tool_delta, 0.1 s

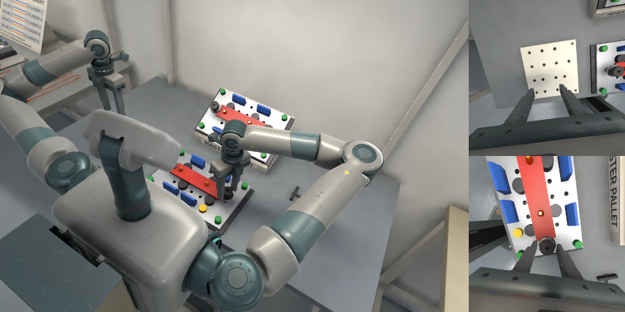R 49 784 608, 0 100 0, 78 0 63, 49. L -392 682 878, 0 100 0, 86 0 -52, 66. Base. Camera 867, 7 71 71, 100 -9 0

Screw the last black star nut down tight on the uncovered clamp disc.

R501500500500500469500 L500500500 B500500500
